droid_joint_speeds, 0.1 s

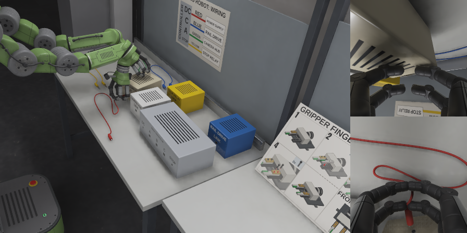R joints -10 36 24 32 49 -132 -37, 583 -101 839, -22 -3 -97, -10 99 0, 0, tips 18 -5 131, 18 5 132, -18 6 128, -18 -11 129. L joints -15 47 -4 54 30 -65 -90, 783 -39 912, 60 -34 -72, 50 86 0, 16, tips 18 17 128, 18 -15 128, -18 -13 129, -18 13 129. Torso joints 715. Base. Camera 49 -1396 1726, 46 68 -57, 85 -52 7

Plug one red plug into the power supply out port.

[0.00, 0.00, 0.00, 0.00, 0.00, 0.00, 0.00, 1.00, 0.000, 0.000, 0.000, 0.000, 0.000, 0.000, 0.000, 0.000, 0.000, 0.000, 0.000, 0.000, 0.00, 0.00, 0.00, 0.00, 0.00, 0.00, 0.00, 0.88, 0.000, 0.000, 0.000, 0.000, -0.010, 0.004, 0.000, 0.000, 0.000, 0.000, 0.000, 0.000, 0.000, 0.000, 0.000, 0.00]
